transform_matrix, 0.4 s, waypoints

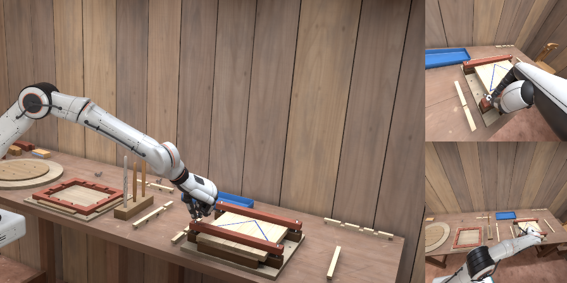R 425 -653 130, 25 18 -95, 60 -80 0, 0, tips 21 57 176, 23 76 178, 9 65 89, -14 61 79, -31 59 72. Base. Camera -863 -1255 790, 88 38 -27, 41 -91 6
matrix: 0.763 0.597 0.248 0.425 0.569 -0.802 0.179 -0.653 0.306 0.004 -0.952 0.130; gripper: 0.000; thumb: 0.021 0.057 0.176; index: 0.023 0.076 0.178; middle: 0.009 0.065 0.089; ring: -0.014 0.061 0.079; little: -0.031 0.059 0.072
base: 0.000 0.000 0.000

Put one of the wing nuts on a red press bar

matrix: 0.758 0.604 0.245 0.426 0.577 -0.797 0.178 -0.654 0.303 0.007 -0.953 0.125; gripper: 0.001; thumb: 0.023 0.075 0.170; index: 0.026 0.057 0.170; middle: 0.009 0.063 0.090; ring: -0.015 0.061 0.079; little: -0.030 0.059 0.073
base: 0.000 0.001 0.000
